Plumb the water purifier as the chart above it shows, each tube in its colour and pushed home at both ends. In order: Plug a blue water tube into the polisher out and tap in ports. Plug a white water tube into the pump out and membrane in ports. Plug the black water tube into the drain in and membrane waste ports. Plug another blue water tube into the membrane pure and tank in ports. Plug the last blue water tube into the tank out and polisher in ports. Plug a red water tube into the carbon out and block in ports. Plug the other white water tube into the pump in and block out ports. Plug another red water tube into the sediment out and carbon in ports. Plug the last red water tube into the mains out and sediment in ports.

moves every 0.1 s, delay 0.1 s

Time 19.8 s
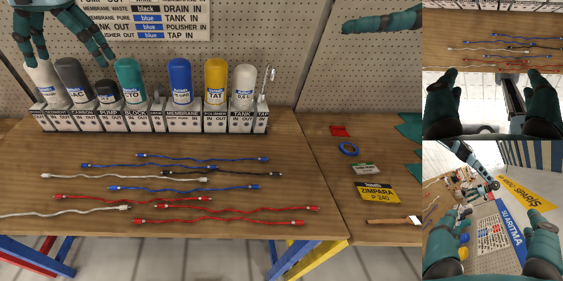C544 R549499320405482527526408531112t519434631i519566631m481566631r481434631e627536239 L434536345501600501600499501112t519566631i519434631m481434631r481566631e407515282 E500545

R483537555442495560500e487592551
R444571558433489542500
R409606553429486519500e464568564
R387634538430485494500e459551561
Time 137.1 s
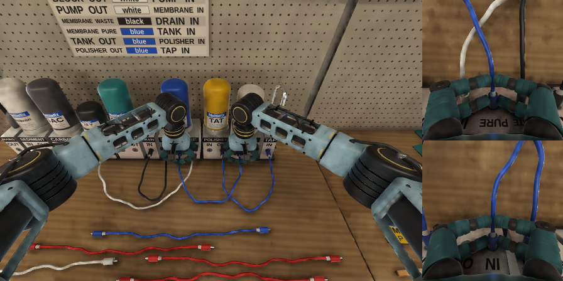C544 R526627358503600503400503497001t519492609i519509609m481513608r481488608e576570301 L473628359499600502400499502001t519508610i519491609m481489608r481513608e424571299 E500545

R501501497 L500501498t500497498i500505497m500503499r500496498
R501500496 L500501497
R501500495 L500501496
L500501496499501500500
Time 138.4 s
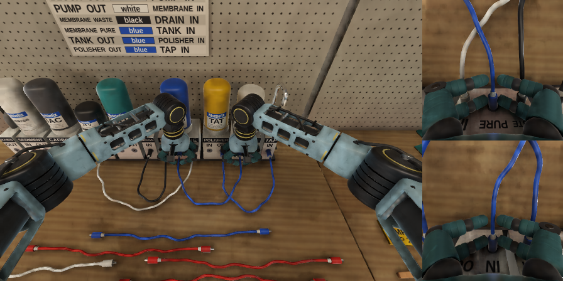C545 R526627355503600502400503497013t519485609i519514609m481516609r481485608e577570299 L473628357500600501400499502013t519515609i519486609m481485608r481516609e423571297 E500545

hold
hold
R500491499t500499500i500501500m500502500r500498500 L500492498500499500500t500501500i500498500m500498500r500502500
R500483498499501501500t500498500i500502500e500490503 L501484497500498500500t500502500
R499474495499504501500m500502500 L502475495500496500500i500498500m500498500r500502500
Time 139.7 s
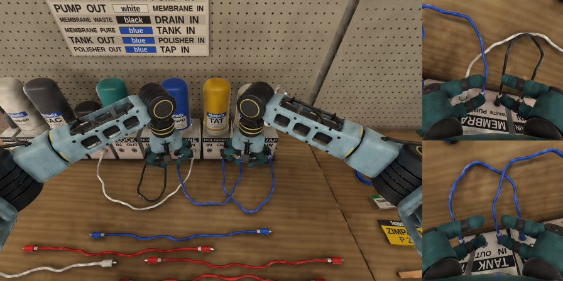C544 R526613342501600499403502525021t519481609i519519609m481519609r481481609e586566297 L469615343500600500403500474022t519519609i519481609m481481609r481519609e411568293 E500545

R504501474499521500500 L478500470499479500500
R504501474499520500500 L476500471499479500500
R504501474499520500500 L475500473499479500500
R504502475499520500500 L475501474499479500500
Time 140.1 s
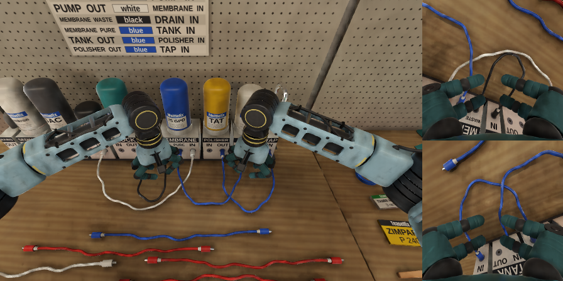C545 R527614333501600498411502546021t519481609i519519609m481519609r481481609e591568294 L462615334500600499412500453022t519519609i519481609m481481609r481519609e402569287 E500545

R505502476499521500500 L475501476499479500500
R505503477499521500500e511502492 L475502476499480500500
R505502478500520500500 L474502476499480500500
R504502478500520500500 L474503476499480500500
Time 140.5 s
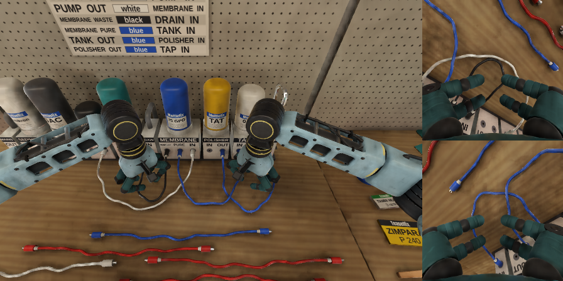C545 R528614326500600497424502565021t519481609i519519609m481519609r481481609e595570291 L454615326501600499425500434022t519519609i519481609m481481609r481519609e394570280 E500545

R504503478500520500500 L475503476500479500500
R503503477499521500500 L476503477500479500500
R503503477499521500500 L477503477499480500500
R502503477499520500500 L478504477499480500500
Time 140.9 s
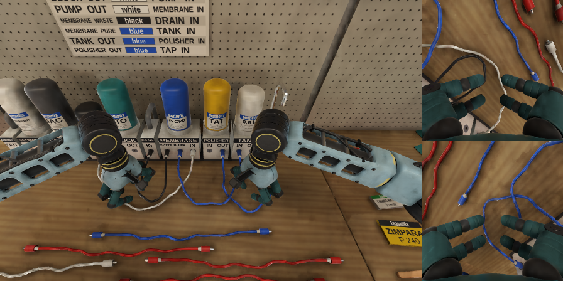C544 R529616319500600498441502581021t519481609i519519609m481519609r481481609e598571289 L446617318501600499442500419022t519519609i519481609m481481609r481519609e387568271 E500545

R503505477500520500500 L479506476499480501500
R503508478500520500500 L480509476499480501500
R503511479500520500500 L481512476500480500500
R503515480499520500500 L482515477500480500500
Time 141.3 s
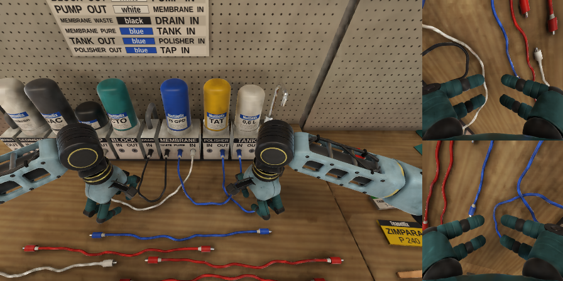C544 R529618311499600498463502593021t519481609i519519609m481519609r481481609e601574286 L438619310501600499464500407022t519519609i519481609m481481609r481519609e380565260 E500545

R502518481499520500500 L482518478500480500500
R502521480499520500500 L482520478499480500500
R502522481500520500500 L483522478499480500500
R502520483500517500500 L486520481500483500500
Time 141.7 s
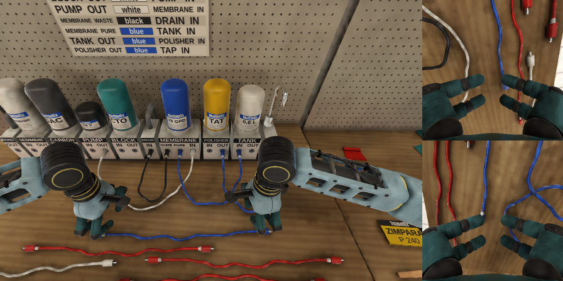C544 R530623306499600497482502598021t519481609i519519609m481519609r481481609e603576283 L433624304501600499483500401022t519519609i519481609m481481609r481519609e377563253 E500545

R502516486500513500500 L489516485500486500500
R501510491500508500500 L493510490
R501505495
hold
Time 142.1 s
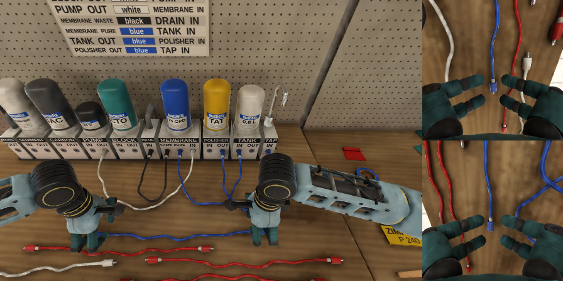C544 R530628302498600497498502600021t519481609i519519609m481519609r481481609e604579281 L429630299502600499500499400022t519519609i519481609m481481609r481519609e375560248 E500545

hold
hold
R501502499 L501502499500499500500
R501504498500499500500 L500505500
R501509498 L500509500
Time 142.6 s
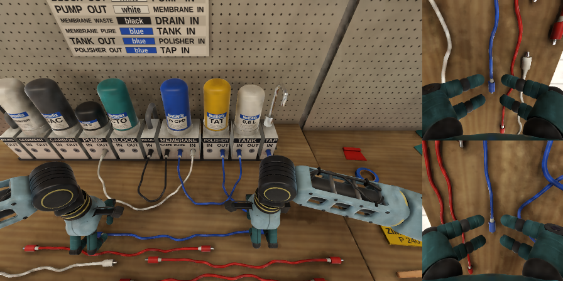C544 R530629302498600498500502600021t519481609i519519609m481519609r481481609e604580280 L429631299502600499501499400022t519519609i519481609m481481609r481519609e375560247 E500545

R501512498500498499500 L500511500500499501500
R500514498 L500513500500498501500
R499515498 L499514500
R499515497e500502500 L499514499
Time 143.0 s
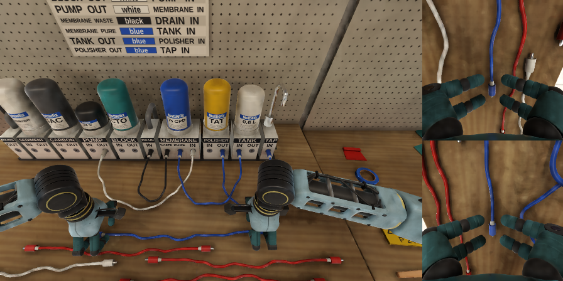C544 R530632301499600497498503600021t519481609i519519609m481519609r481481609e604581280 L429634299501600499502499400022t519519609i519481609m481481609r481519609e376561248 E500545

R500515498 L499514499
R501515498 L500514498
R502515498 L501514499
R502513499 L501512499
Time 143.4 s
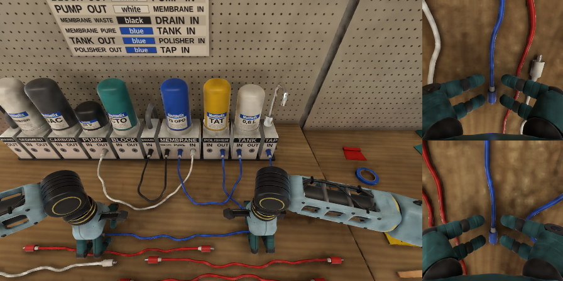C544 R530637301499600497498503600021t519481609i519519609m481519609r481481609e603581280 L428639299501600499503499400022t519519609i519481609m481481609r481519609e376563249 E500545

R501510499 L501510499
R500506500
hold
hold
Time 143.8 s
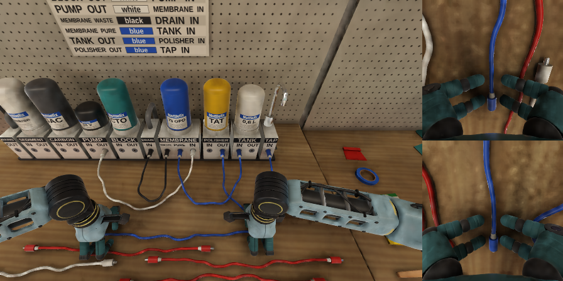C544 R530641301499600497498503600021t519481609i519519609m481519609r481481609e603583279 L428642299501600499503499400022t519519609i519481609m481481609r481519609e376564249 E500545

hold
Rt500499501 L502502500
Ri500501501r500499501
L503502500i500500501r500501501
Rt500504501i500496501m500496501r500504501 L502502500t500496501i500504501m500504501r500496501
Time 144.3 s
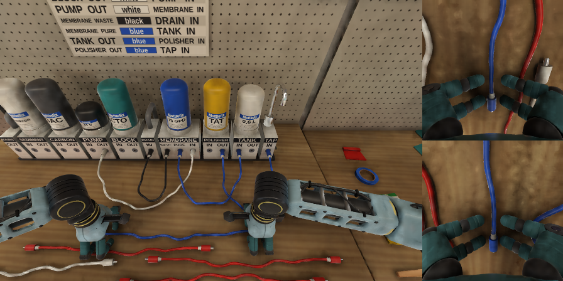C544 R530641301499600498498502600021t519481609i519519608m481519609r481481609e603583279 L429642299501600499503499400021t519519609i519481608m481481608r481519609e376565250 E500545

hold
Rt500505500m500496500r500505500 Lt500495501i500504501m500504501r500495501
Rt500505500i500495500m500495500r500505500 Lt500495500i500505500m500505500r500495500
Rt500505500i500495500m500495500r500505500 Lt500495500i500505500m500505500r500495500
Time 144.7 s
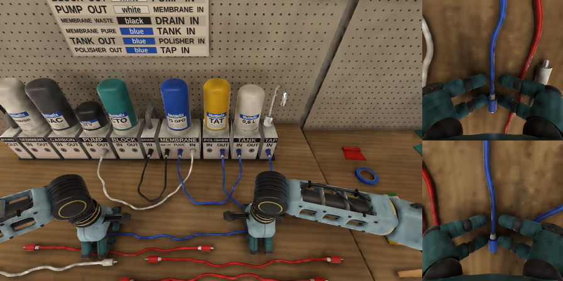C544 R530641301499600498498502600014t519485609i519515609m481515609r481485609e603583280 L429642299501600499503499400014t519515609i519485609m481485609r481515609e376565250 E500545

Rt500504500m500500501r500499500 Lt500495500i500505500m500499500r500501500
Rt500504500i500496500r500499500 Lt500495500i500504500m500499500r500501500
Rt500505500i500496500 Lt500495500i500505500
Ri500496501 Lt500495501
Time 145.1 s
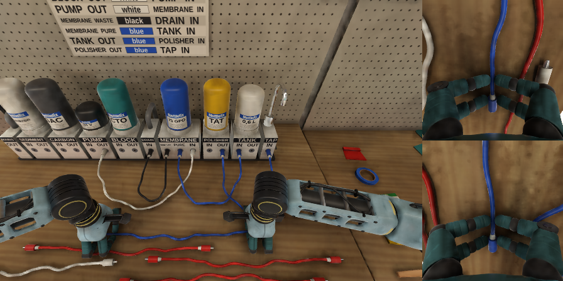C544 R530641301499600498498502600003t519491609i519510608m481514609r481486609e603583279 L429642299501600499503499400003t519509609i519490609m481485608r481514609e376565250 E500545

Rt500503500i500498500 Lt500499500i500501500
R501502499500500500500t500501499i500497499m500497499r500503499 Lt500498498i500503498m500504498r500496498
Rt500502498i500495497m500495497r500505498 Lt500498498i500505497m500505498r500495498
Lt500497498r500495498
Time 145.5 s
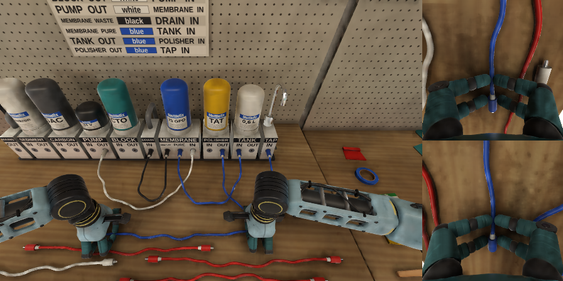C544 R530641301499600498498502600002t519492609i519510609m481514609r481485609e603583280 L429642299501600499503499400002t519508609i519490609m481485609r481514609e376565250 E500545

hold
hold
hold
hold
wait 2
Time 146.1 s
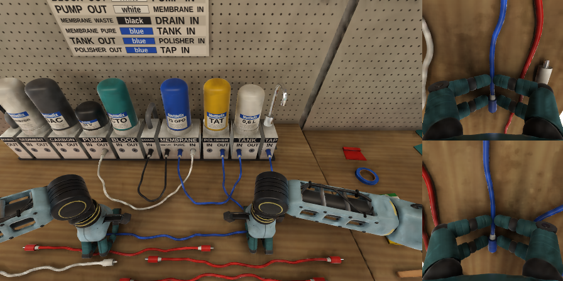C544 R530641301499600498498502600002t519492609i519510609m481513608r481486609e603583279 L429642299501600499503499400001t519508609i519490608m481487608r481513608e376565250 E500545

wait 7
R501499500 L500498500
R501496500 L500495500
R501492500 L500492500
R501488499 L500489499
R501486499t500503498 L500487498
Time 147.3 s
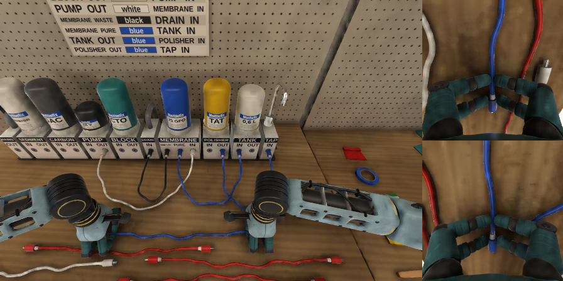C544 R530640301499600497498503600002t519492609i519510609m481513608r481486609e604582279 L429641299501600499503499400001t519508609i519490609m481486609r481513609e376564249 E500545

R501486499 L500486498
L500489499
hold
R500498499
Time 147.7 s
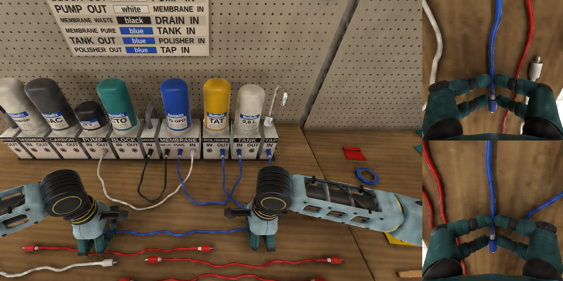C544 R530636301499600498498502600002t519492609i519510609m481513608r481486609e604581280 L429637299501600499503499400001t519508609i519490609m481486609r481513609e376563249 E500545

hold
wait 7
R501499499 L501499499
R501494500500498500500 L504494499500503500500
R501487502500495500500 L507487500500506500500
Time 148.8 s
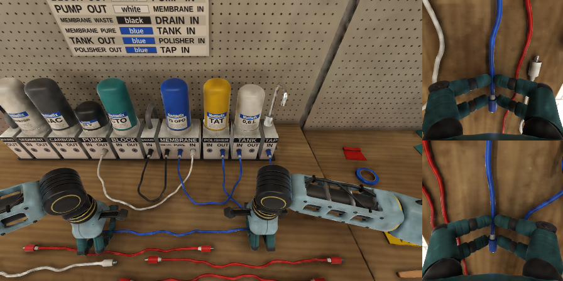C544 R530635301499600497498502600002t519492609i519510609m481513608r481486609e604581280 L429636299501600499503499400001t519508609i519490609m481486609r481513609e376563249 E500545

R500478503501491500500 L511478503500510500500
R500471504501488500500 L515471506501514500500
R500468506500486501500 L518468509500516500500
R501468508500486500500 L520467509500517500500e506502520
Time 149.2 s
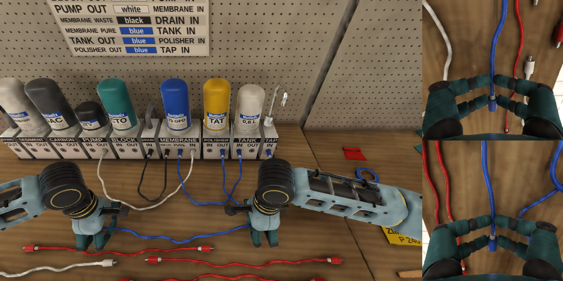C544 R530630302499600498490502599002t519492609i519510609m481513608r481487609e604579281 L432631300501600499494499400001t519508609i519490609m481486609r481513609e376563250 E500545

R502471509500485500500 L521470510500517499500
R502474510500485500500 L522473510500517500500
R502479510500484500500 L522477511500518500500
R502482511500484500500 L523481512500518500500
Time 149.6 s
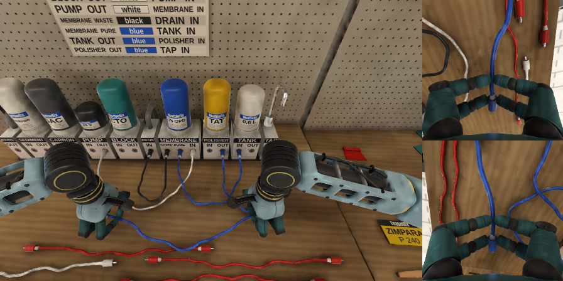C544 R531620305499600498474502596002t519492609i519510609m481513608r481487609e604575283 L438621304501600499476499403001t519508609i519490609m481486609r481513609e378564257 E500545

R502484511500484500500 L524484513500518500500
R502486511500484500500 L527486514500517500500
R502487512500484500500 L529487515500517500500
R502487514500483500500 L531487516501517500500
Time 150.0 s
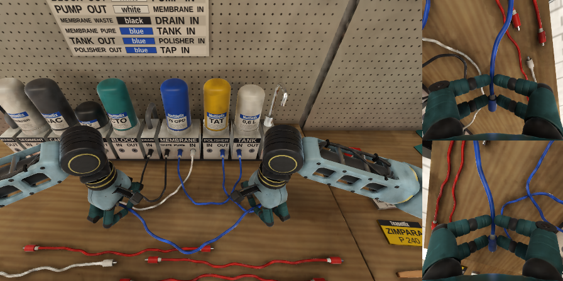C544 R532614309500600498455502589002t519492609i519510609m481513608r481487609e603571285 L447615309501600499455499411001t519508609i519490609m481487609r481513609e385567268 E500545

R502488515500483499500 L532488516501518500500
R503488516501483499500 L534489517501518500500
R503490516501483499500 L534490517501518500500
R503492517501483500500 L534491517501517500500
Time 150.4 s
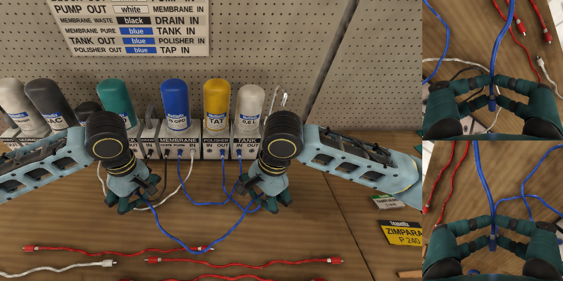C544 R532611313501600498441502581002t519492609i519510609m481513608r481487609e602570287 L455612314500600499440499420001t519508609i519490609m481487609r481513609e391569276 E500545

R503493517501483500500 L534492517501517501500
R502495518501482500500 L533494518501517501500
R502496518501482499500 L531495519501517500500
R502498519501482499500 L528496519501517500500
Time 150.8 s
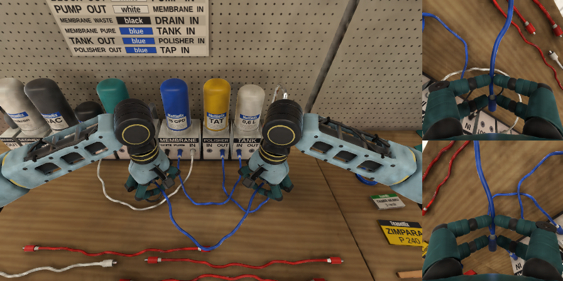C544 R534609320501600499425502566002t519492609i519510609m481513608r481487609e600568288 L467609321499600499424499434001t519508609i519490609m481487609r481513609e403570288 E500545

R502499520501482499500 L525498519501517500500
R502501522501481500500 L523500519501518500500
R502504524501480500500 L521502519501518500500
R502507526501479500500 L520503519502518499500
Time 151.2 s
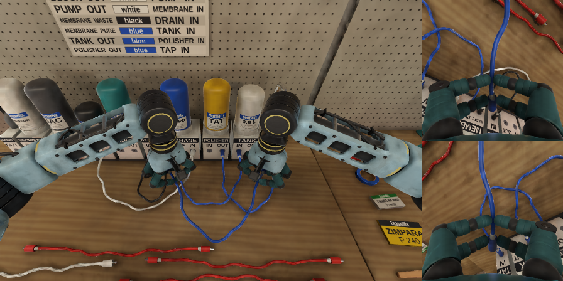C545 R534609326502600499414502551002t519492609i519510609m481513608r481487609e599567290 L474609326499600499415498448001t519508609i519490609m481487609r481513609e409569292 E500545

R502510527501478500500 L518506519502517499500
R503513528501478500500 L517508518502517499500
R503516528501479500500 L516509518501517500500
R503518527501481500500 L516509518501516500500
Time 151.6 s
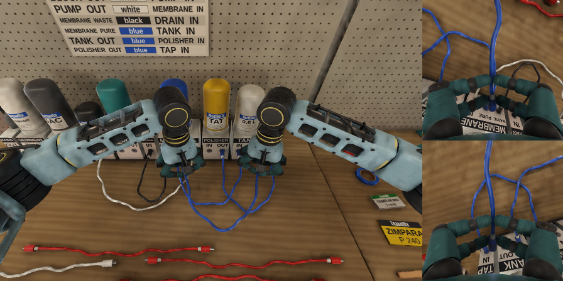C545 R535612335502600500404502529002t519492609i519510609m481513608r481487609e596567291 L480611333499600500406499466001t519508609i519490609m481487609r481513609e416569295 E500545

R502519526501483500500e489500507 L514509518501515500500
R503520524501485500500 L511509517501514500500e516496506
R502523521502488500500 L509510516501512500500
R502526518502490500500 L507510515501511500500
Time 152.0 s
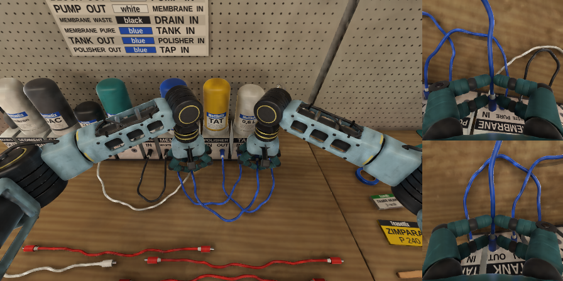C545 R536618344502600500400502510002t519492609i519510609m481513608r481487609e592567293 L485614339499600501402499483001t519508609i519490609m481487609r481513609e422569297 E500545

R500526513501493500500 L506509512501508500500
R500523509 L504507510501506499500
R499515504501498500500
hold
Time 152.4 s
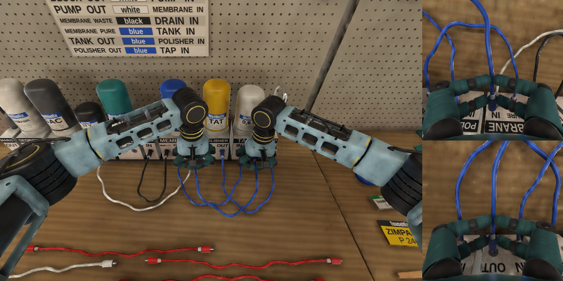C545 R537626349502600501400502500002t519492609i519510609m481513608r481487609e589570294 L487617344499600501400499493001t519508609i519490609m481487609r481513609e425568298 E500545

hold
R500500499
hold
hold
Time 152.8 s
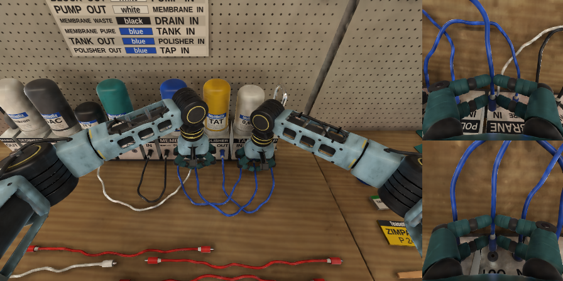C545 R537628350502600502400502500002t519492609i519510609m481513608r481487609e589570294 L488618345500600502400500494001t519508609i519490609m481487609r481513609e426569299 E500545

R500499501
R500498503
R500498505
R500498507
R500499507
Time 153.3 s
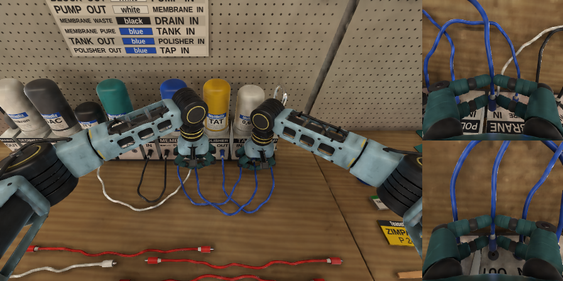C545 R537628351502600502400502500002t519492609i519510609m481513608r481487609e588570295 L488618345500600502400500494001t519508609i519490609m481487609r481513609e426569298 E500545

R500499507
R500499505
R500499504
hold
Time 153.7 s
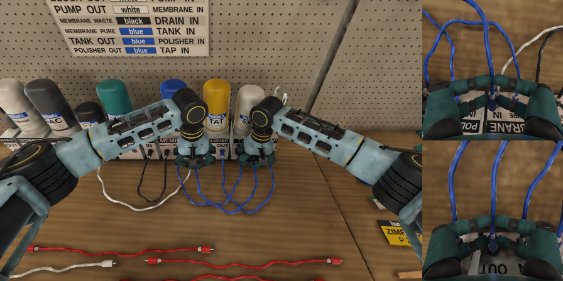C545 R537628353502600502400502500002t519492609i519510609m481513608r481487609e587570295 L488618345500600502400500494001t519508609i519490609m481487609r481513609e426569299 E500545

hold
L500500500
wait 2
R499500502
hold
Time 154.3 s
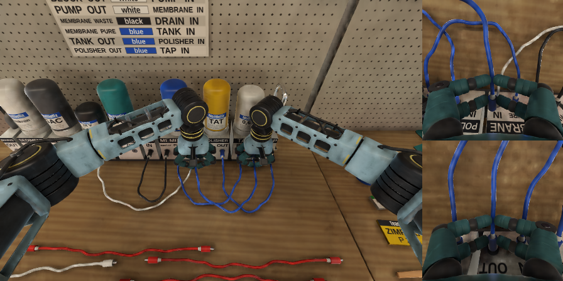C544 R537628354502600502400502499002t519492609i519510609m481513608r481487609e586570296 L488618345500600502400500494001t519508609i519490609m481487609r481513609e426569299 E500545

R500500503
R500500504
R500500505
R500500506
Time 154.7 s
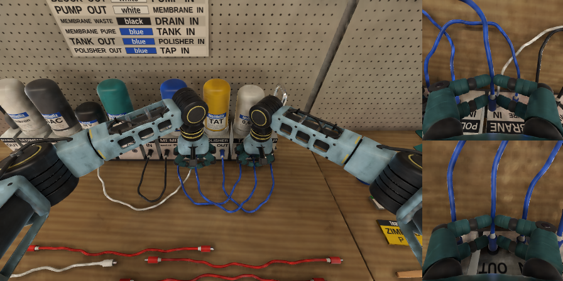C544 R537628355502600502400502500002t519492609i519510609m481513608r481487609e586570296 L488618345500600502400500494001t519508609i519490609m481487609r481513609e426569299 E500545

R500500507
R500500507
R500500508
R499499507
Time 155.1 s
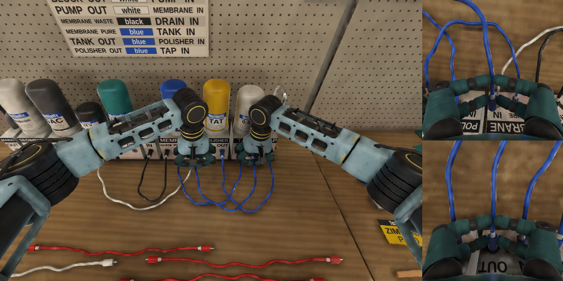C544 R537628356502600502400502500001t519492609i519509609m481513608r481487608e585570297 L488618345500600502400500494001t519508609i519490609m481487609r481513609e426569300 E500545

R499499506
hold
Rm500496499r500504498
Rt500503498i500495497
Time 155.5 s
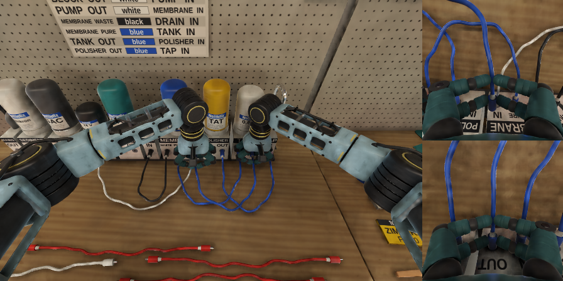C544 R537628358502600502400502500001t519492609i519509609m481512607r481487608e584570298 L488618346500600502400500494001t519508609i519490609m481487609r481513609e426569300 E500545

Ri500494496m500495498r500505497
Rt500504497m500494497r500506496
R500500502
R500500500t500503498m500496498r500505497
R501500498i500496497m500497499r500503498
R501500497
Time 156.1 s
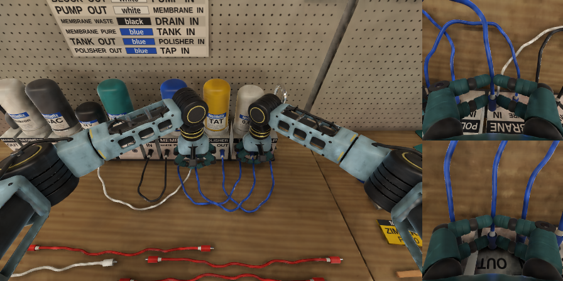C544 R537628357502600502400502500000t519493609i519509609m481512608r481487608e584570298 L488618345500600502400500494001t519508609i519490609m481487609r481513609e426569299 E500545

R500500496t500502499i500496498
R500500496
R500500496
Rr500504498
